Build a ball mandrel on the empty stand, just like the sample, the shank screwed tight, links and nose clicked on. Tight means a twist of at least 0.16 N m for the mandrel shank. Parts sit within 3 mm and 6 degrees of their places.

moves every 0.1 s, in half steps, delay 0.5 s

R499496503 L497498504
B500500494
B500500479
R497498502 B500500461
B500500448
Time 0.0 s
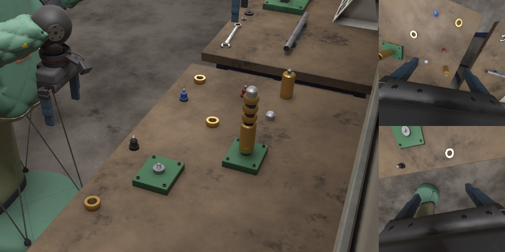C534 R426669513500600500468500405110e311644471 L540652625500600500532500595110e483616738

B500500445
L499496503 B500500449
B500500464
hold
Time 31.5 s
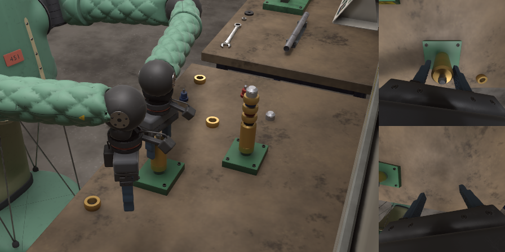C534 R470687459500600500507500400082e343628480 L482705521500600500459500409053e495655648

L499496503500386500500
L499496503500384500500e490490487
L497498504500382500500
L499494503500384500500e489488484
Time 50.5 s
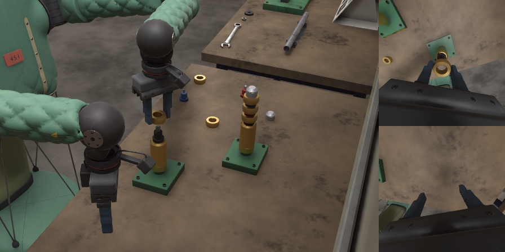C534 R461687444500600500507500400082e337631478 L482679521500600500417500444042e491644646

L499534503
L497528504
L497522504e499520489
L499520503e497518486
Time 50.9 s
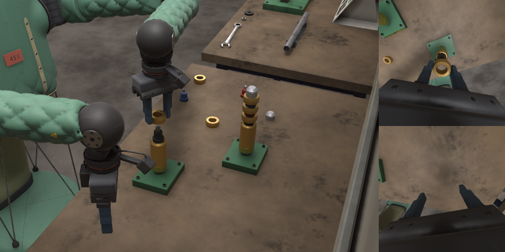C534 R461687444500600500507500400082e337631478 L482681521500600500417500444042e492646647

L499516503e497518486
L499510503e497518486
hold
hold
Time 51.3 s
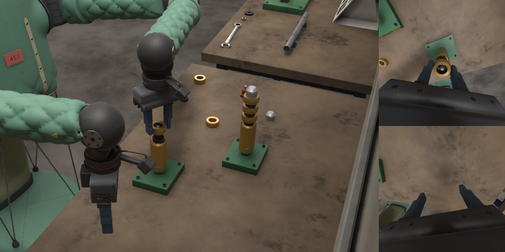C534 R461687444500600500507500400082e337631478 L482689521500600500417500444042e493649647

L499498503500500500515
hold
hold
hold
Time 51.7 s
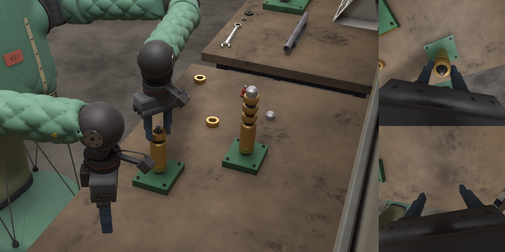C534 R461687444500600500507500400082e337631478 L482692521500600500417500444042e493650647

hold
hold
hold
R499496519501500493500 L498472505
R500498537500502484497 L501448506500500500495
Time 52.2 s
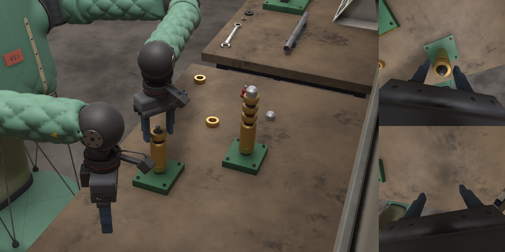C534 R461687444500600500507500400082e337631478 L482693521500600500417500444057e493650647

R497498557499502473500 L510426522500498500500e493474504
R498500570498502464500e439524486 L522426543500494500489e503474521
R498498579498502460500e432528485 L544450571500490500500e521488550
R500496582500502459497e435532486 L555490591500488500500e533510568
R502500581501502461500e439538488 L567514600500486500500e540520581
R502500577501502461500e444538490 L563522597500486500497e535526579
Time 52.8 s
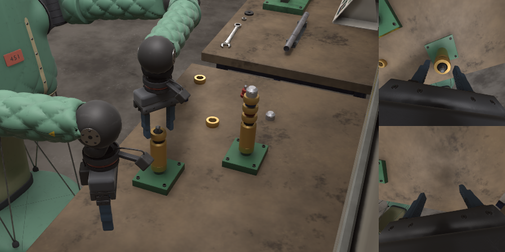C534 R461687448507600500506499400079e330633476 L482686521500600500417500444057e493646648

R498498579501502461500 L561526597501486502500e532528583
R495496578501502461496 L557528594501488502500e529530580
R496496580503502460500 L559530598500486500500e527530581
R496496580503502460500 L560530599500486500500e522530581
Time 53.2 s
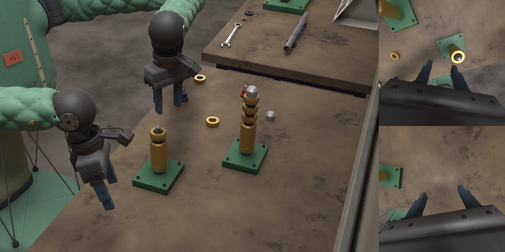C534 R460687464534594498504497400076e313638473 L491679536500600500421500438046e499645664

R498496579501502461500 L561530597500486500500e518528577
R496496580501500461496 L561532594500486500500e515532576
R496494580500500459500 L561532597500486500500e512530576
R494494579501500461500 L559532598501488502500e509528573
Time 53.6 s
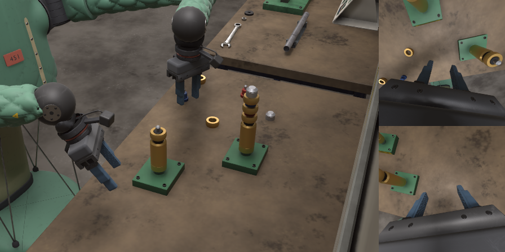C534 R460688479558581497501496400072e300645472 L504685556500600500428500431043e506649684

R495494581501500461500 L562530598500486500500e505526575
R495494581501500461497 L561530597500486500500e502528574
R494496579501500461500 L560530595500486500500e500530571
R493494575502500462500 L560532595500488500500e498528570
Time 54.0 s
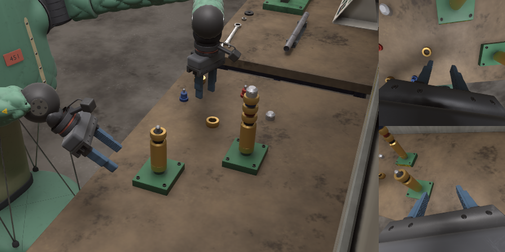C534 R460687495578562497499497400068e291652472 L516692575500600499435500424043e509654703

R495494560501500470500 L558532596502488499500e496528566
R495492544501500477500 L559532598502486499500e493526566
R497494523 L559532593500486500500e491524562
R498496508500500496500 L556528588500486500500e490520556
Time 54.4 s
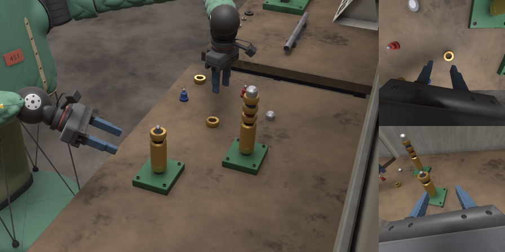C534 R459687511592538497497498400065e288661471 L529699595500600499443499418043e509659722

L545522573500490500500
R499496503 L529516552500494500500
L516508528
hold
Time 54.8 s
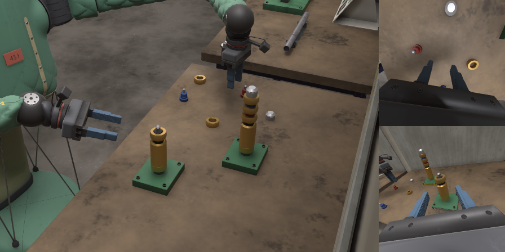C534 R457686521598520497497500400065e289668470 L541706614500600500451500413043e507663738

hold
hold
hold
hold
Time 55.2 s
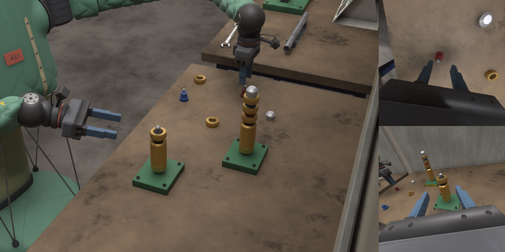C534 R457686522598519497497500400065e289668470 L549711627500600500456499410043e505666746

R498498501
hold
L498496501
hold
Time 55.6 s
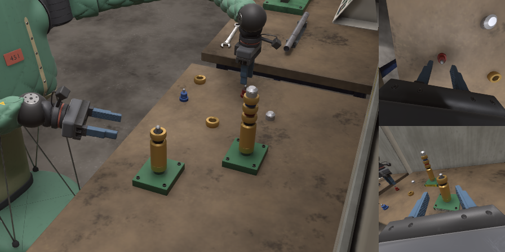C534 R457686522598519497497500400065e289668470 L549711628500600500456500410043e505666746

hold
L499514503
L497530504
L497542504
L498542501
L498540501e505514488
L499532503500498500460
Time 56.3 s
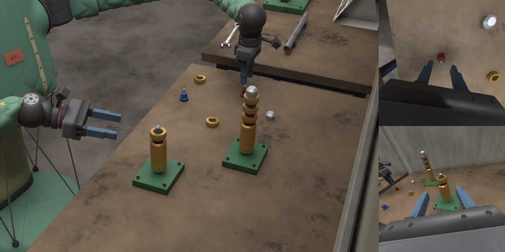C534 R457686522598519497497500400065e289668470 L549712627500600500456500410043e505666746

R498496501 L499518503499498498460
L498508501500500500462
hold
hold
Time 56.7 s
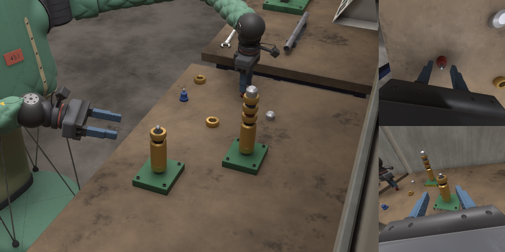C534 R457686522598519497497500400065e289668470 L549721627500600500456500410043e505670746

hold
hold
hold
L496480497
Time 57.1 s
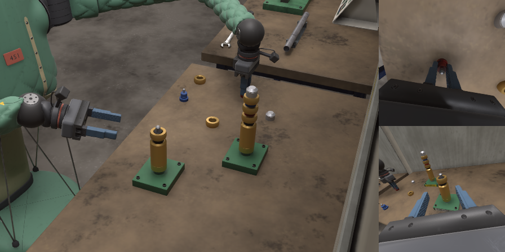C534 R457686522598519497497500400065e289668470 L549723628500600500457500410022e505670746

L491458489
L475440464
L456436437e513474440
L444444419e514470423
L441452414
L442456413
L442454413
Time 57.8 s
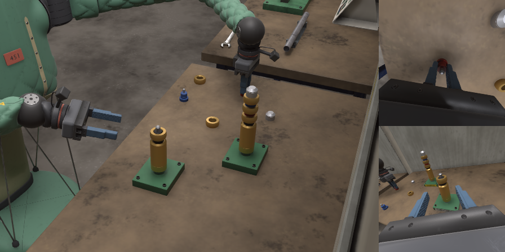C534 R458686522598519497497500400065e289668470 L548719626499600500457500410022e506668744

L442454416e507476414
L441454414e504472409
L440454412e501476408
R502498503 L440456412e498480402
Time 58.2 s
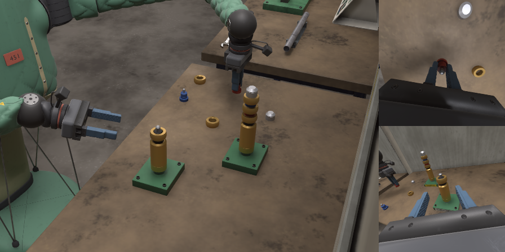C534 R457686521598519497497500400065e289668470 L537708609500600500457500410022e508662730

R523502503 L442454413e495478404
R547506502 L443454415e491478402
R564508501 L442456416e488480401
R571512500 L443458418e485482403
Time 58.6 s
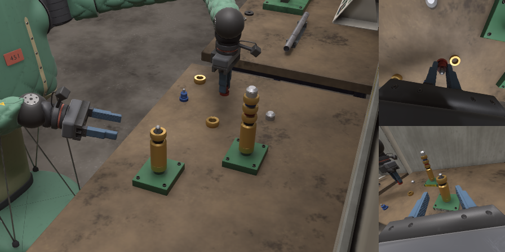C534 R457686521598519497497500400065e289668470 L526699591500600500457500410022e509656713

R573510500 L442454416e480478399
R572510501 L440452412e475478397
R563508502 L440454412e471480395
R551506501499500498460 L441460414e468484397
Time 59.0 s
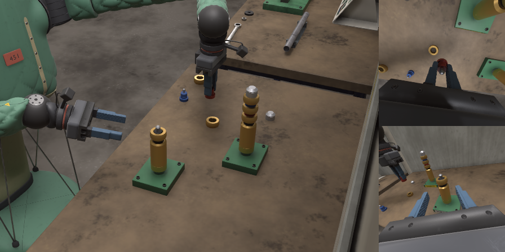C534 R464687521598519497497500400065e298667468 L514691572500600500457500410022e507651695

R531502503499500498460 L440464412e464486394
R511498503500500500460 L437470411e459488394
R499496503500500500460 L436480410e456496392
R498496501500500500490 L442490416e456504396
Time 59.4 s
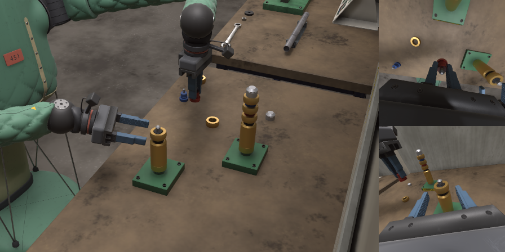C534 R479690521598519497497500400065e313666467 L503682554499600500457500410022e503645677

R499496503500500500490 L452496431e461508414
R499496503500500500490 L468496454e471506440
R500496504 L484496479
hold
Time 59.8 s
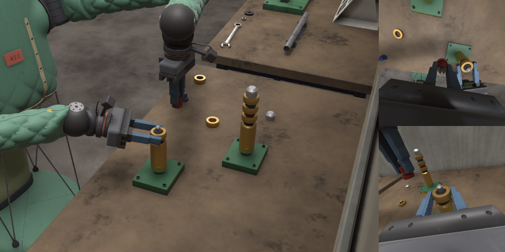C534 R484691521598519497497500400042e318666467 L491676535499600501457500410022e495640658

L499496503
hold
hold
hold
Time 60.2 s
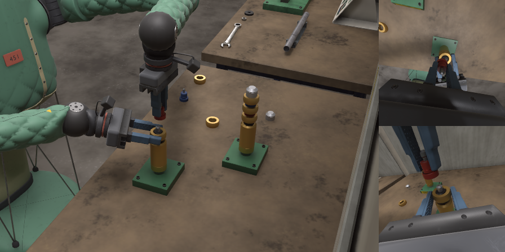C534 R484691521598519498497500400042e318666467 L482676521500600500457500410022e490640646

hold
hold
hold
hold
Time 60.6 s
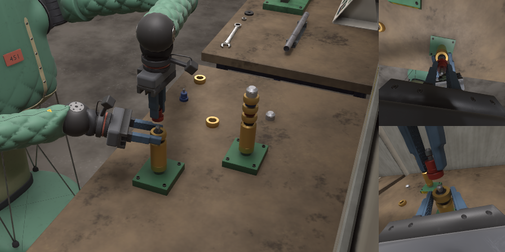C534 R484691521598519497497500400042e318666467 L482676521500600500457500410022e490640646

L501496506
R500494504
hold
L497496504
R499496503
L499498503
R499500503 L499510503
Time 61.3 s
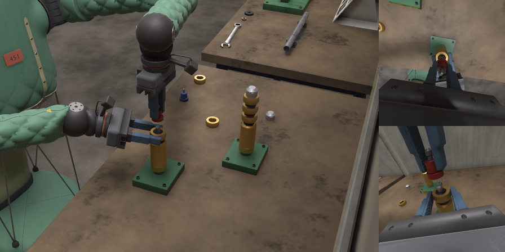C534 R484691521598519497497500400042e318666467 L482676521500600500457500410022e490640647

R499502503 L498524501
R499504503 L497530504
R501506502501500502500 L499526503
R501508502 L499520503
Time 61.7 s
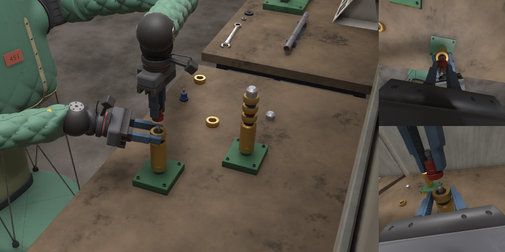C534 R484691521598519497497500400042e318666467 L482676521500600500457500410022e490640647

L499516503
L499514503
L499510503
L499508503
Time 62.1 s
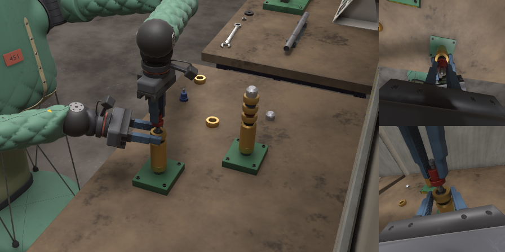C534 R484691521598518497497500400042e318667467 L482681521500600500457500410022e491644647

L499512503
L499516503e497512486
L499520503e497512486
L497520504503500501500
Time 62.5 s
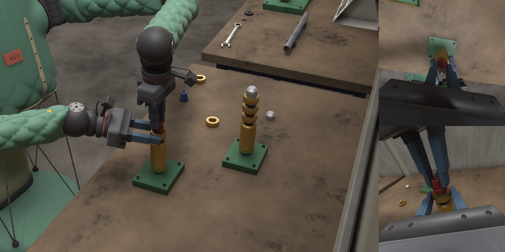C534 R484691521598518497497500400042e318667467 L482685521500600500457500410022e492645647

hold
hold
hold
L499510503
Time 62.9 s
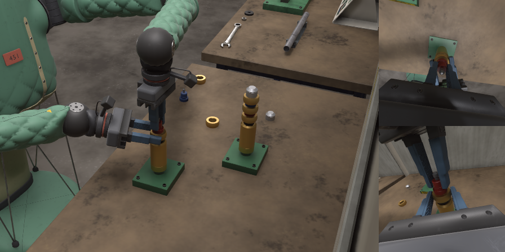C534 R484691521598518497497500400042e318667467 L482685521500600500457500410022e492645647

L499506503500500500500
L499500503
L499494503
L499490503
L499488503
hold
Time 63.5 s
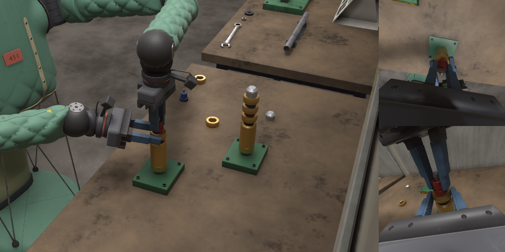C534 R484691521598518497497500400042e318667467 L482686521500600500457500410022e492645646

hold
L499492503
L499494503500500500515
L499496503
hold
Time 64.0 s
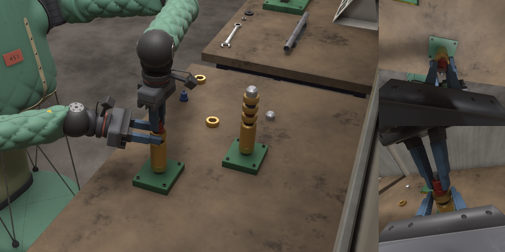C534 R484691521598518498497500400042e318667467 L482686521500600501457500410022e492645646

hold
hold
hold
hold
L499474503
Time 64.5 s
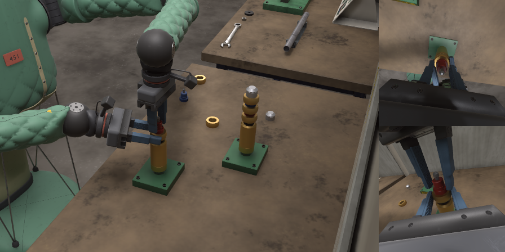C534 R484691521598518498497500400042e318667467 L482685521500600501457500410037e492645646

L501450506500500500507
L508428518e490470503
L519426538499500498521
L538450564
L550494582498500501505e535512563
L555530591e542528575
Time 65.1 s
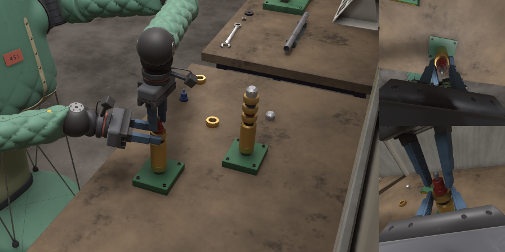C534 R484691521598518498497500400042e318667467 L482681521500600501457500410037e491644646

L551546588e539532574
L547556581
L547562579
L545566576
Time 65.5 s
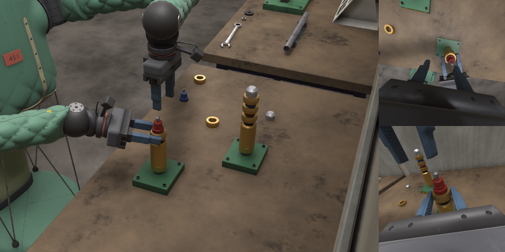C534 R484691521598518498497500400042e318667467 L489672532500600500457500410063e495639657

L545566576e526544563
L545566576e522540563
L546568578e520544569
L545570576e517548564
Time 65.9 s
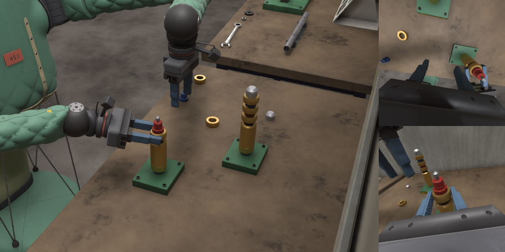C534 R484691521598518498497500400042e318667467 L499684549500600500457500410063e503646675

L546570578e515548565
L544568574e512544562
L542564571e509540557
L534550557
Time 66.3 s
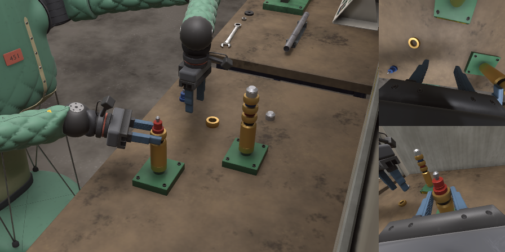C534 R484691521598518498497500400042e318667467 L508698564500600500457500410063e508654691

L522532540
L512514521
L503506510
hold
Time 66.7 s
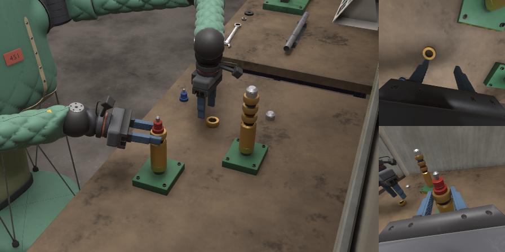C534 R484691521598518497497500400042e318667467 L517712580500600500457500410063e510662706

L499498503
L499500503
L499514503
L501532502
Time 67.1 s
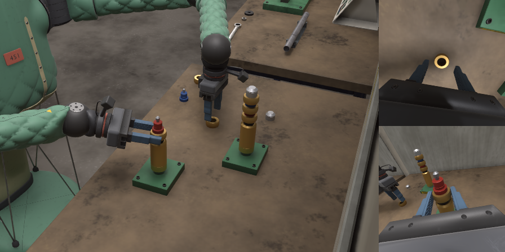C534 R484691521598518498497500400042e317667467 L520717585500600500457500410063e510665711

L501540502
L501536502500500500460
L499522503500500500460
L499508503500500500460
L499500503499500498460
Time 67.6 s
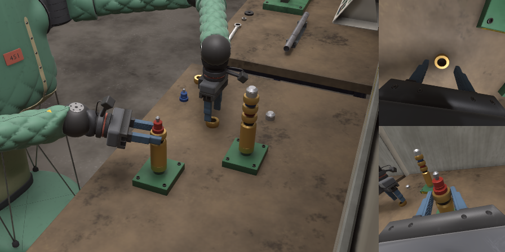C534 R484691521598518498497500400042e318667467 L520719585500600500457500410063e510667711

L499498503500500500490
L499500503500500500490
L500500500500500500490
Le500496491
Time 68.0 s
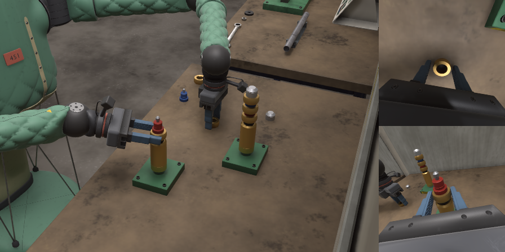C534 R484691521598518498497500400042e317667467 L520726585500600500457500410043e511669711

hold
L499500503
hold
hold
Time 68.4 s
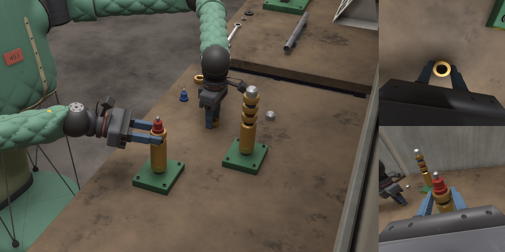C534 R484691521598518498497500400042e318667467 L520726585500600500457500410042e511670711

L498476501
L494452494
L481428474
L468420454
L460416440e493464426
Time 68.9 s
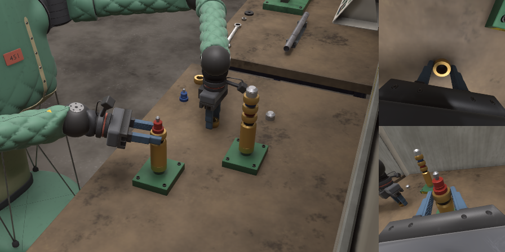C534 R484691521598518498497500400042e318667467 L520726585500600500457500410042e511668711

L459418434e489458419
L458422432
L457422430
L455422431
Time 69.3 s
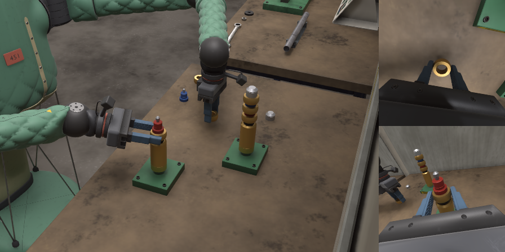C534 R484691521598518498497500400042e317667467 L517714579500600500457500410042e510663705

L455422431e477462414
L456422433e474460416
L455420431e470462414
L456422433e468466417
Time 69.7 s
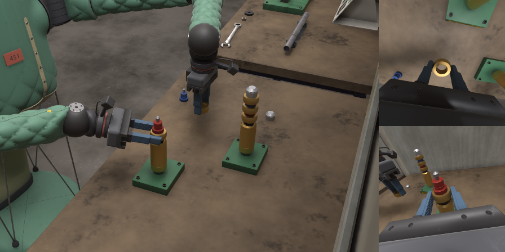C534 R484691521598518498497500400042e318667467 L509698565500600500457500410042e508655691

L456424433e463466413
L454426430e459468410
L451438424e455474406
L449466421e455488404
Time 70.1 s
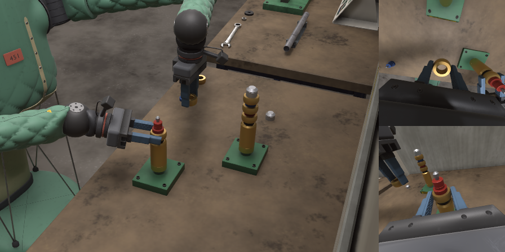C534 R484691521598518498497500400042e318667467 L500683550500600500457500410042e503646676

L450498423e458504409
L460520437e468516426
L473522460
L488512486
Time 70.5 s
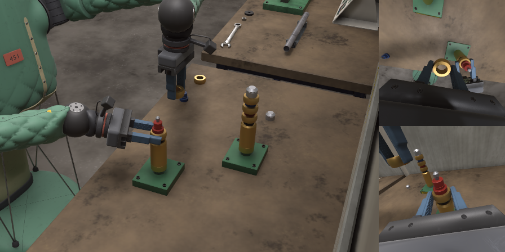C534 R484691521598518498497500400042e318667467 L491669535500600500457500410042e495638659

L495502498
hold
hold
L498512501
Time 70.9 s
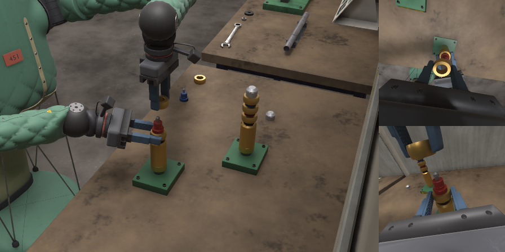C534 R484691521598518498498500400042e318667467 L483671522500600501457501410042e489638647

L498530501
L499540503
L499536503
L499528503e501520490
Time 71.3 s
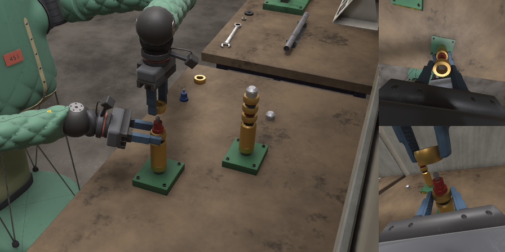C534 R484691521598518498497500400042e318667467 L482672521500600500457500410042e489638646

L499524503e500516491
L497518504
L499518503
L499510503
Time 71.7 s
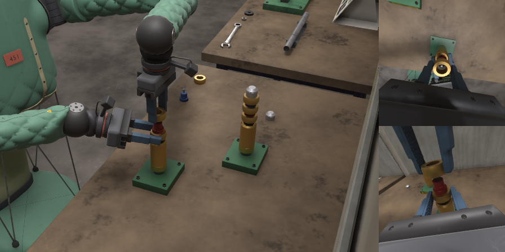C534 R484691521598518498497500400042e318667467 L482679521500600500457500410042e491643646

hold
hold
hold
L499498503500500500515
